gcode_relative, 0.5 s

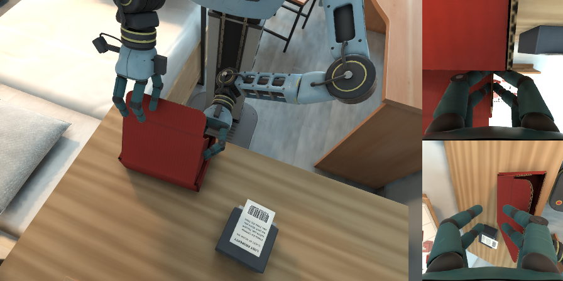R 509 -55 265, 42 1 -91, -91 -2 -42, 32, tips 19 -24 131, 19 24 131, -19 24 131, -19 -24 131. L 493 88 112, 98 0 -18, 0 100 0, 0, tips 18 6 130, 19 -6 130, -19 -7 130, -19 6 130. Base. Camera 742 174 699, -44 -12 -89, -34 94 4

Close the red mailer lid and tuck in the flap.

T1 G91 G1 X-23.6 Y-1.2 Z-16.4 A0.0 B0.0 C0.0 S44.2
T1 M100 (thumb) 0.0 -5.3 0.0
T1 M100 (index) 0.0 6.0 1.0
T1 M100 (middle) 0.0 6.9 -0.2
T1 M100 (ring) 0.0 -7.1 1.0
